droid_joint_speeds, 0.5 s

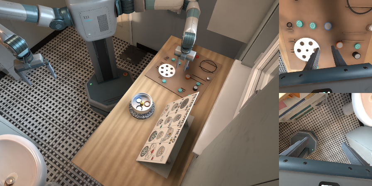R joints -16 125 19 122 -61 73 -142, 446 -403 251, 0 0 -100, 0 -100 0, 128. L joints 98 72 -102 107 -89 85 -13, 531 470 83, 0 0 -100, 75 67 0, 44. Torso joints 681. Base. Camera 1245 -96 1088, -52 18 -84, 35 94 -1

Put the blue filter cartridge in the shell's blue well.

[-0.01, 0.00, 0.00, 0.00, 0.00, 0.00, 0.00, 0.00, -0.09, 0.23, 0.01, -0.06, -0.06, -0.06, -0.28, 0.65, 0.000, 0.000, 0.000, 0.000]
